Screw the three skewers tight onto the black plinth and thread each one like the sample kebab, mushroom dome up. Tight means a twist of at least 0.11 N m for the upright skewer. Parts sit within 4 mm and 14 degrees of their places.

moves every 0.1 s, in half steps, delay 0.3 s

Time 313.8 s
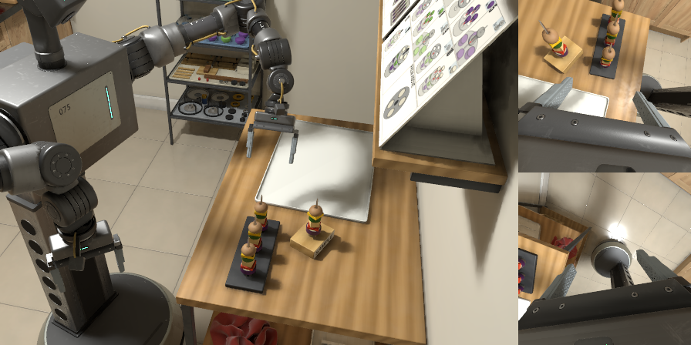C540 R416713416500600500411500455110e367628383 L510720530490584446402500519110e492651624

hold
hold
hold
hold
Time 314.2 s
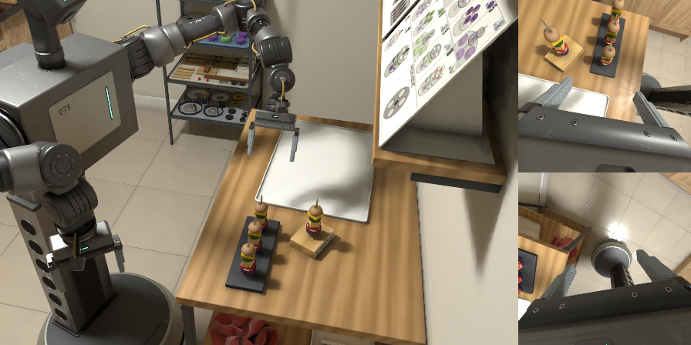C540 R416713416500600500411500455110e367628383 L510720530490584446402500519110e491651625

hold
hold
hold
hold
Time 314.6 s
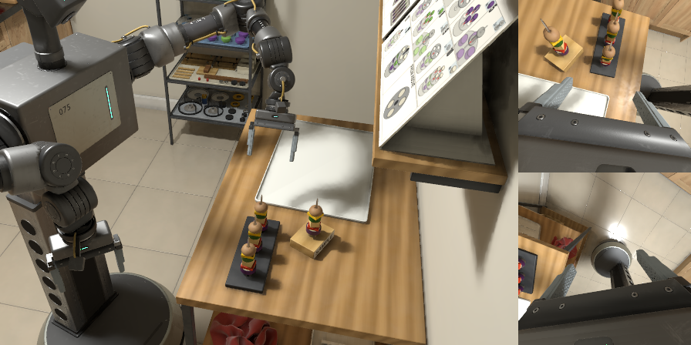C540 R416713416500600500411500455110e367628383 L510720531490584446402500519110e491651625

hold
hold
hold
hold
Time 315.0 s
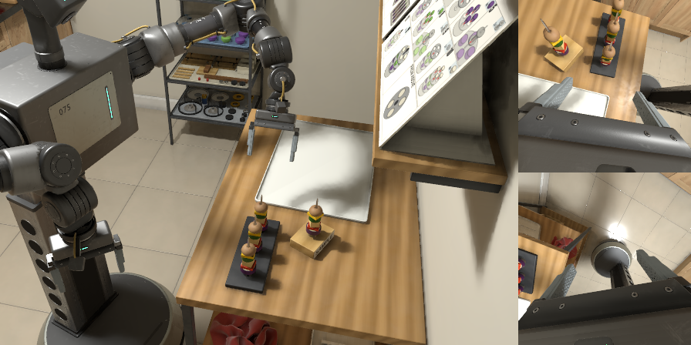C540 R416713416500600500411500455110e367628383 L510720531489584446402500519110e491651625

done
